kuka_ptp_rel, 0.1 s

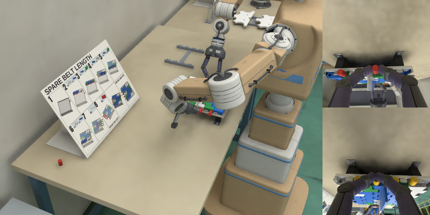R joints 92 2 -106 97 -44 0 -1, 318 83 923, -5 50 -87, -100 -9 0, 0, tips 0 -8 146, 0 4 147. L joints 104 85 -127 106 -46 35 -60, 292 353 923, 7 -71 -71, 100 10 0, 7, tips 0 11 145, 0 -13 146. Torso joints 530. Base. Camera -187 1400 1830, 40 -68 -61, -87 -50 0

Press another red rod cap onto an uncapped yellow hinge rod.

L: PTP_REL {A1 -0.03, A2 -0.05, A3 0.04, A4 0.06, A5 0.06, A6 -0.05, A7 0.12}
L: GRIP(0.0)
